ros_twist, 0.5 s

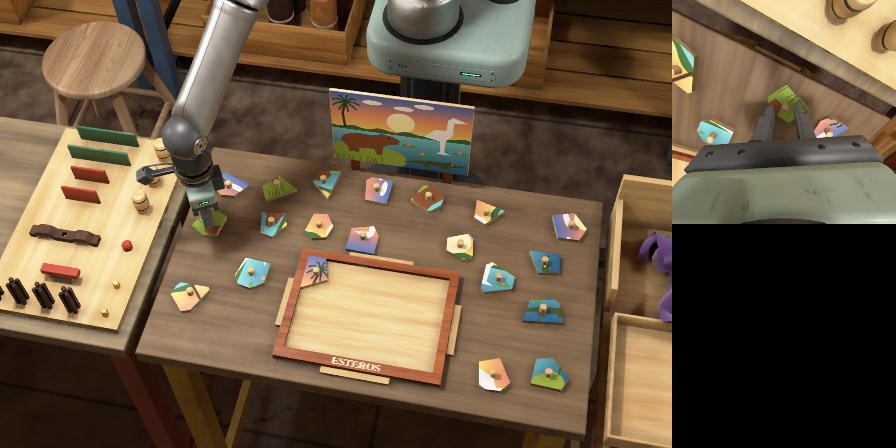R 546 -321 40, 0 0 -100, -86 -50 0, 28. Base. Camera 1502 222 1480, -55 -17 -81, -22 97 -5

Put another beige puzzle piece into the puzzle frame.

twist: {linear: {x: -0.004, y: 0.002, z: -0.016}, angular: {x: 0.00, y: 0.00, z: 0.00}}
gripper: {position: 0.028}
cmd_vel: {linear: {x: 0.000, y: 0.000}, angular: {z: 0.000}}
